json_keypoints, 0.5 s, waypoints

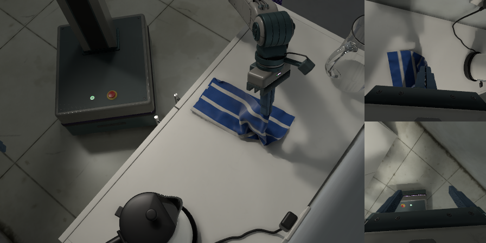R 600 -240 749, 0 0 -100, 0 -100 0, 110. L 674 582 932, 47 -7 -88, 58 -72 38, 2. Camera 1101 413 1839, -42 -4 -91, 10 99 -9
{"right": {"points": [600.0, -239.7, 868.7, 599.7, -174.8, 748.6, 599.7, -304.8, 748.8]}, "left": {"points": [617.4, 591.2, 1037.5, 680.5, 574.5, 936.3, 667.9, 590.1, 928.2]}}

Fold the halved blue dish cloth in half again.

{"right": {"points": [599.8, -239.4, 868.9, 599.6, -174.6, 748.8, 599.6, -304.6, 749.0]}, "left": {"points": [597.3, 629.3, 1004.8, 665.7, 620.7, 906.1, 652.8, 633.7, 898.1]}}
